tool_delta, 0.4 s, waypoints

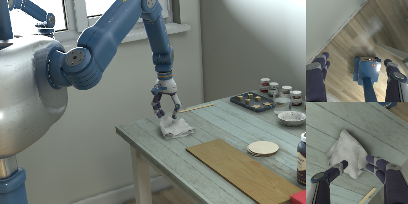R 4 689 1752, 0 100 0, -84 0 55, 42, tips 0 -30 145, 12 29 147, -12 29 146. L -484 572 2032, 0 100 0, 95 0 -31, 126, tips 0 75 145, 12 -74 147, -12 -74 147. Camera 759, -3 34 94, 100 8 0

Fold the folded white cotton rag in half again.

R483500499500500566501t500500500i500500500m500500500 L500500500500500500500
